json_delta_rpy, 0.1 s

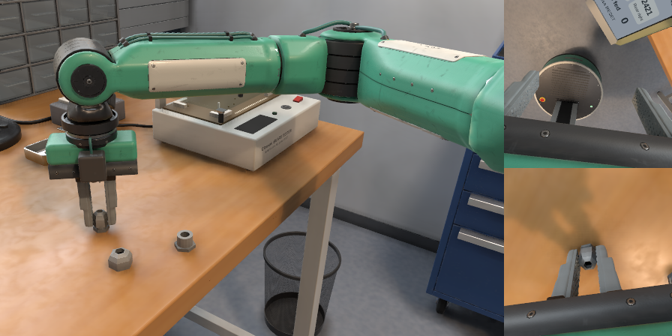R 493 -611 23, 0 0 -100, -100 0 0, 20. L 575 -63 280, 0 0 -100, 0 -100 0, 110. Camera 444 3 403, -24 -86 -45, -97 24 6

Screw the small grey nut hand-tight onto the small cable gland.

{"right": {"position": {"x": -0.1, "y": 0.1, "z": -1.9}, "rotation": {"roll": 0.0, "pitch": 0.0, "yaw": -1.4}, "grip": 0.00}, "left": {"position": {"x": -0.3, "y": 0.2, "z": 0.2}}}
